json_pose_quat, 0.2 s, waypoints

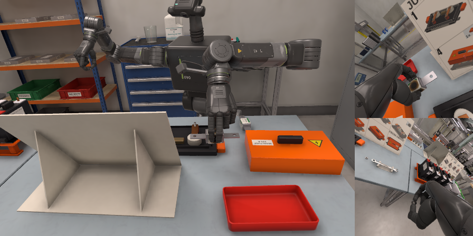R 344 -441 192, 0 0 -100, 100 0 0, 2, tips 18 35 106, 19 58 107, 7 45 62, -10 43 56, -22 42 51. L 588 256 120, 0 0 -100, -92 -38 0, 27, tips 15 -26 124, 24 -67 125, 6 -67 125, -10 -42 56, -22 -42 51. Base. Camera 1120 429 467, -78 -42 -46, -44 90 -8
{"right": {"position": [0.344, -0.441, 0.192], "rotation": [0.001, -0.707, -0.707, -0.001], "gripper": 0.002, "thumb": [0.018, 0.035, 0.106], "index": [0.019, 0.058, 0.107], "middle": [0.007, 0.045, 0.062], "ring": [-0.010, 0.043, 0.056], "little": [-0.022, 0.042, 0.051]}, "left": {"position": [0.588, 0.256, 0.120], "rotation": [0.001, 0.831, -0.556, -0.001], "gripper": 0.027, "thumb": [0.015, -0.026, 0.124], "index": [0.024, -0.067, 0.125], "middle": [0.006, -0.067, 0.125], "ring": [-0.010, -0.042, 0.056], "little": [-0.022, -0.042, 0.051]}, "base": [0.000, 0.000, 0.000]}

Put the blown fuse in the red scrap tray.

{"right": {"gripper": 0.000, "thumb": [0.019, 0.040, 0.103], "index": [0.020, 0.051, 0.105], "middle": [0.007, 0.044, 0.063], "little": [-0.021, 0.041, 0.051]}, "left": {"position": [0.621, 0.304, 0.121], "rotation": [-0.001, 0.834, -0.552, 0.002], "gripper": 0.012, "thumb": [0.017, -0.047, 0.117], "index": [0.023, -0.057, 0.122], "middle": [0.005, -0.057, 0.122], "ring": [-0.011, -0.043, 0.056], "little": [-0.021, -0.041, 0.051]}}
